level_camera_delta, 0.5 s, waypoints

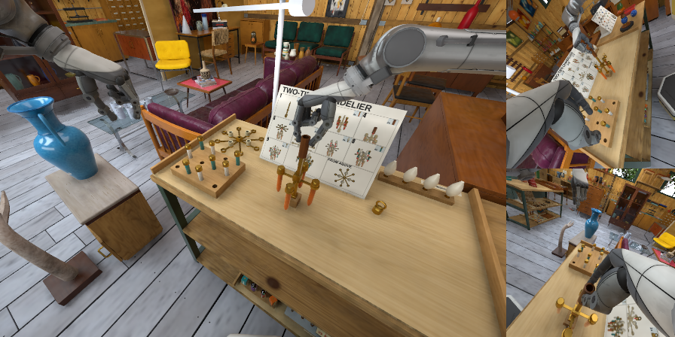R 133 272 409, -16 96 -23, -84 -1 54, 8, tips 16 33 134, 17 66 135, 7 48 67, -11 46 60. L -315 219 433, -1 100 7, -98 0 -21, 21, tips 14 -25 134, 16 -77 136, 7 -47 80, -11 -43 71. Base. Camera 1335, 0 67 74, 100 0 0

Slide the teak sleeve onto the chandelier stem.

R500560501500500500492t498513497i502488496m500500500r500498501 L499500501501500500501t500500500i500500500m500500500r500500500 B500500500
